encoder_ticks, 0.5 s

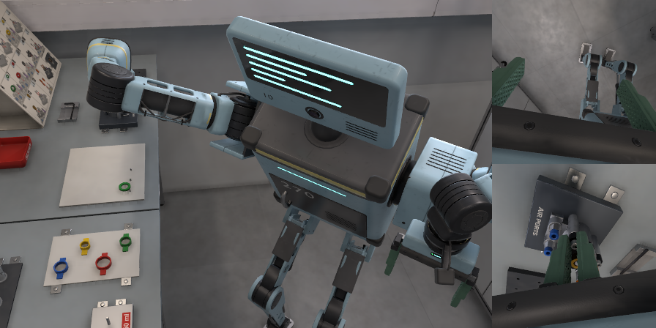R joints 148 41 81 101 78 66 -38, 44 -744 86, -7 -20 -98, 97 -26 -2, 9. L joints 31 128 30 129 -43 85 -133, 319 292 244, 0 0 -100, 0 -100 0, 110. Torso joints 367. Base. Camera 909 260 951, -65 -38 -66, -53 85 3
3734,2510,2973,3198,2933,2797,1610,9,2397,3506,2385,3517,1561,3019,538,110,367,0,0,2048

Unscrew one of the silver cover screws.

3729,2512,2971,3197,2935,2805,1606,24,2397,3506,2385,3517,1561,3019,539,110,367,0,0,2048
